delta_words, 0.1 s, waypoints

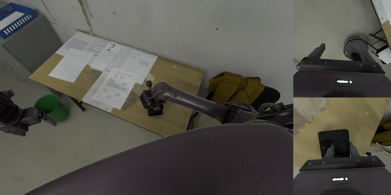R 72 719 375, 29 87 40, 92 -37 14, 44. L -442 566 176, 0 100 0, 93 0 36, 110. Camera 808, 0 87 49, 100 0 0

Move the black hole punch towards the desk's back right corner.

R right 46 up 6 away 54 cw 2 close 13 L right 0 tipaway 0
